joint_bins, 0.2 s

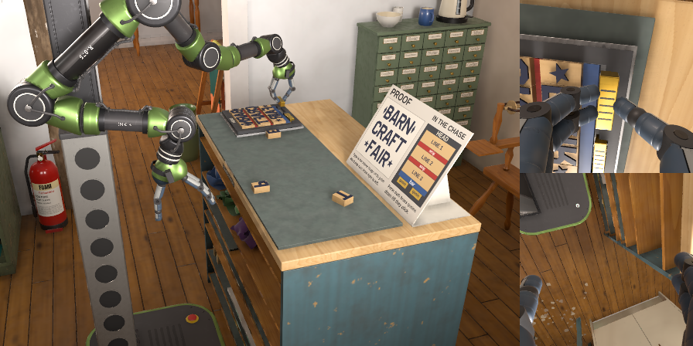R joints 10 -58 142 -1 -107 -4, 108 -215 98, 27 -4 -96, 96 -11 27, 126, tips 0 -75 146, 12 74 147, -12 74 147. L joints 30 32 59 14 -58 146, 631 546 77, -8 8 -99, 100 4 -7, 13, tips 0 15 145, 12 -15 146, -12 -15 146. Torso joints 755. Base. Camera -67 -1510 876, 25 85 -47, 96 -29 -1

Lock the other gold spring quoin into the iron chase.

103 127 129 138 127 154 255 128 128 128 128 128 128 128 128 128 129 129 126 129 129 127 1 128 128 128 128 128 128 128 128 128 128 128 128 128
